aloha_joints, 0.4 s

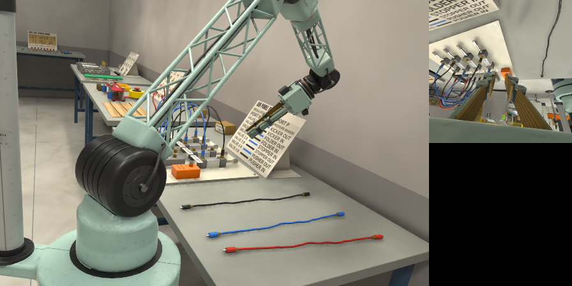R joints 41 41 86 31 85 33, 679 -335 217, 0 68 -74, -100 -5 -5, 30. Torso joints 19. Base. Camera -617 -176 534, 96 -1 -29, 3 -99 13
[0.716, 0.707, 1.507, 0.541, 1.484, 0.582, 0.17, 0.019, 0.000, 0.000, 0.000]

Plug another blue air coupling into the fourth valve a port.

[0.765, 0.632, 1.702, 0.420, 1.455, 0.422, 0.17, 0.019, 0.000, 0.000, 0.000]
